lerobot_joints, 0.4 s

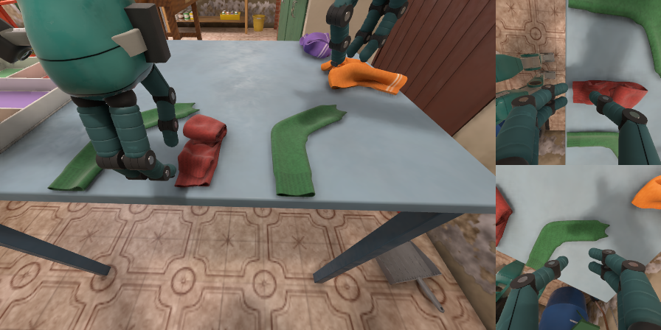R joints 99 55 -89 98 -80 77 -62, 473 -146 134, 0 0 -100, 55 -84 0, 30, tips 0 -24 145, 12 23 147, -12 23 146. L joints 117 46 -119 125 -91 48 95, 340 101 65, 4 0 -100, 100 -3 4, 31, tips 0 25 146, 12 -23 147, -12 -24 147. Torso joints 482. Base. Head 0 49. Camera 186 0 215, 66 0 -75, 0 -100 0
{"right_j1.pos": 99.5, "right_j2.pos": 54.8, "right_j3.pos": -89.1, "right_j4.pos": 97.6, "right_j5.pos": -80.3, "right_j6.pos": 76.6, "right_j7.pos": -61.6, "right_grip.pos": 24, "right_thumb_x.pos": 0.0, "right_thumb_y.pos": -23.9, "right_thumb_z.pos": 145.4, "right_index_x.pos": 11.5, "right_index_y.pos": 23.2, "right_index_z.pos": 146.5, "right_middle_x.pos": -11.5, "right_middle_y.pos": 22.6, "right_middle_z.pos": 146.4, "left_j1.pos": 117.3, "left_j2.pos": 45.7, "left_j3.pos": -119.2, "left_j4.pos": 124.8, "left_j5.pos": -91.0, "left_j6.pos": 47.8, "left_j7.pos": 94.9, "left_grip.pos": 25, "left_thumb_x.pos": 0.0, "left_thumb_y.pos": 24.8, "left_thumb_z.pos": 145.5, "left_index_x.pos": 11.5, "left_index_y.pos": -23.3, "left_index_z.pos": 146.8, "left_middle_x.pos": -11.5, "left_middle_y.pos": -24.0, "left_middle_z.pos": 146.7, "t1.pos": 482.3, "forward.pos": 0.0, "left.pos": 0.0, "turn_left.pos": 0.0, "pan.pos": -0.1, "tilt.pos": 48.8}

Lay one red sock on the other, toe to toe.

{"right_j1.pos": 99.0, "right_j2.pos": 56.6, "right_j3.pos": -89.3, "right_j4.pos": 97.4, "right_j5.pos": -80.3, "right_j6.pos": 76.6, "right_j7.pos": -60.4, "right_grip.pos": 24, "right_thumb_x.pos": 0.0, "right_thumb_y.pos": -23.8, "right_thumb_z.pos": 145.3, "right_index_x.pos": 11.5, "right_index_y.pos": 23.3, "right_index_z.pos": 146.5, "right_middle_x.pos": -11.5, "right_middle_y.pos": 22.8, "right_middle_z.pos": 146.4, "left_j1.pos": 115.0, "left_j2.pos": 41.0, "left_j3.pos": -118.9, "left_j4.pos": 121.4, "left_j5.pos": -92.9, "left_j6.pos": 46.9, "left_j7.pos": 97.4, "left_grip.pos": 25, "left_thumb_x.pos": 0.0, "left_thumb_y.pos": 25.1, "left_thumb_z.pos": 145.6, "left_index_x.pos": 11.5, "left_index_y.pos": -23.7, "left_index_z.pos": 146.9, "left_middle_x.pos": -11.5, "left_middle_y.pos": -23.9, "left_middle_z.pos": 146.7, "t1.pos": 481.9, "forward.pos": 0.0, "left.pos": 0.1, "turn_left.pos": 0.0, "pan.pos": -0.1, "tilt.pos": 48.8}
